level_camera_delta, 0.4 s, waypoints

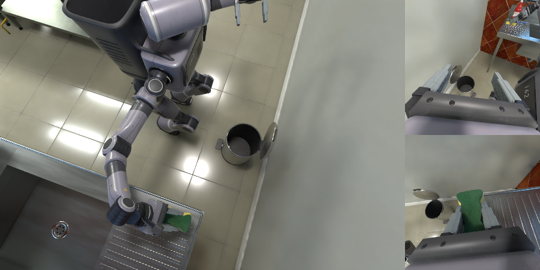R -81 781 -72, 67 72 -19, -28 1 -96, 41. L 202 664 676, 11 47 -87, -99 11 -6, 94. Camera 1742, 1 96 29, 100 -1 0

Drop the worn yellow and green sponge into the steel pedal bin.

R586498554507483499497 L500500500
